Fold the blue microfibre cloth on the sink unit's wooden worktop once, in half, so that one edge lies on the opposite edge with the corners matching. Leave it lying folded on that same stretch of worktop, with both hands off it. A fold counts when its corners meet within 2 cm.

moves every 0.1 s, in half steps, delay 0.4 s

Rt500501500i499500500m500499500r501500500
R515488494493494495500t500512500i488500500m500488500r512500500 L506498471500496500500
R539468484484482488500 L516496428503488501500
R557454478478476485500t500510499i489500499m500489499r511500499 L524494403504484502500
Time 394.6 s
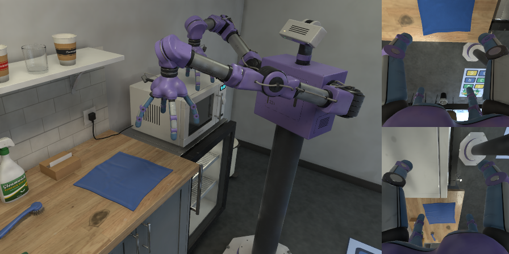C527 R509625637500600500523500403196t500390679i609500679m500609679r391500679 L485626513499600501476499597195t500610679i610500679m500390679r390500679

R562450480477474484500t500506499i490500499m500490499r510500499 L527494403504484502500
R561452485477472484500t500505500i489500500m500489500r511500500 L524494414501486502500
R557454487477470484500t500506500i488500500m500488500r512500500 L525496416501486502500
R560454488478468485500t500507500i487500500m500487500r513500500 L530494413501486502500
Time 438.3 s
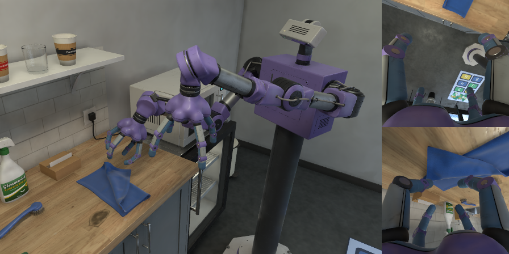C527 R429683544450585486461463415088t500446679i554500679m500554679r446500679 L501623466495600504451494587195t500610679i610500679m500390679r390500679

hold
R505530501500508500500t500501500m500499500r501500500
R512560500501516502500t500507498i491500498m500489497r510500497
R512576500501516502500t500504500i496500500m500496500r504500500
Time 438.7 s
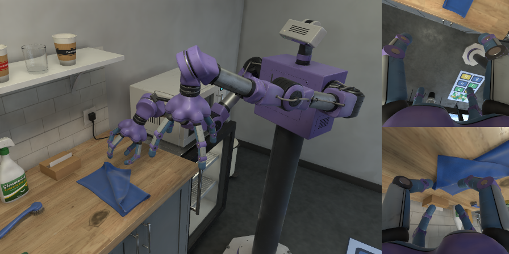C527 R429687550451586490454464419088t500446679i554500679m500554679r446500679 L501623465495600504451494587195t500610679i610500679m500390679r390500679

R509568499499512503500t500508498i488500497m500488497r512500497
R505552501499508503500t500498501i501500501m500501501r498500501
R503530501t500499501m500503501
R500516500500500500500
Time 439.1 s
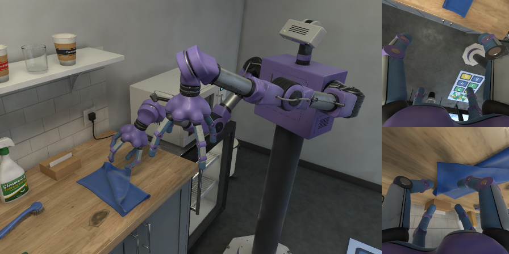C527 R430695551450586494448464422079t500450678i550500678m500548678r451500678 L501623466495600504451494587195t500610679i610500679m500390679r390500679

R500512500t500503501i499500501m500500501r501500501
R502508499t500504499i493500499m500492498r507500499
R504506495t500505500i496500500m500495500r504500500
R506504494t500502500m500498500
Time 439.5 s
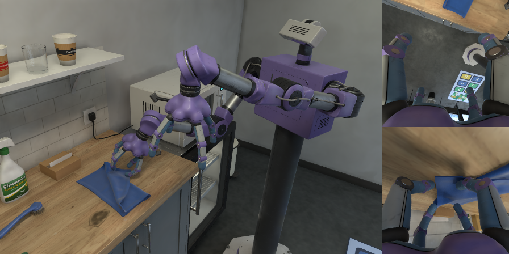C527 R431704551448586496445463425078t500451679i548500678m500548679r452500678 L501623466495600504451494587195t500610679i610500679m500390679r390500679

R506504494t500511497i487499496m500487496r513500496
R506504494t500520492i473499489m500472488r528500489
R504504495t500525489i467499484m500466483r534500484
R504502495t500518492i475500488m500475488r525500488
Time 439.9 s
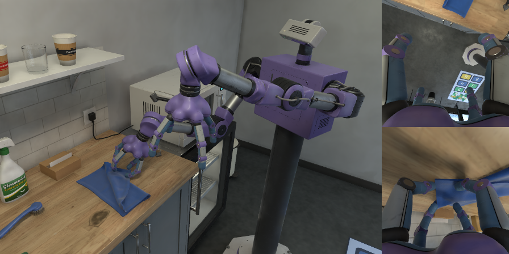C527 R431705550449586496445463425068t500455679i544501678m500543678r456500678 L501623466495600504451494587195t500610679i610500679m500390679r390500679

R506502494t500509498i489500497m500489497r511500497
R506502494t500483510i521500514m500522514r479500514
R504504495t500488508i512501510m500513510r488501510
R504504495t500491508i515501510m500516511r485500510
